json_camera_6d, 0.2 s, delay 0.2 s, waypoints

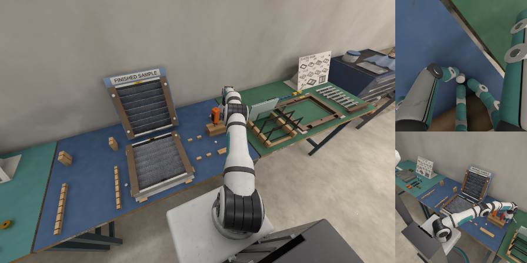R 205 -105 1171, 0 65 76, 28 73 -62, 24, tips 0 -20 147, 111 -36 131, 12 16 147, -12 16 147, -109 -35 133. Base. Camera 846, 0 -64 -77
{"arm": {"position": [0.205, -0.105, 1.171], "rotation": [0.960, -0.215, 0.180, 0.281, 0.732, -0.621], "gripper": 0.024, "thumb": [0.000, -0.020, 0.147], "index": [0.111, -0.036, 0.131], "middle": [0.012, 0.016, 0.147], "ring": [-0.012, 0.016, 0.147], "little": [-0.109, -0.035, 0.133]}, "base": [0.000, 0.000, 0.000]}

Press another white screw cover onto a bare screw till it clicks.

{"arm": {"position": [0.205, -0.105, 1.174], "rotation": [0.960, -0.215, 0.180, 0.281, 0.732, -0.620], "gripper": 0.016, "thumb": [0.000, -0.015, 0.147], "index": [0.113, -0.037, 0.129], "middle": [0.009, 0.013, 0.147], "ring": [-0.009, 0.012, 0.147], "little": [-0.113, -0.036, 0.129]}, "base": [0.000, -0.001, 0.000]}
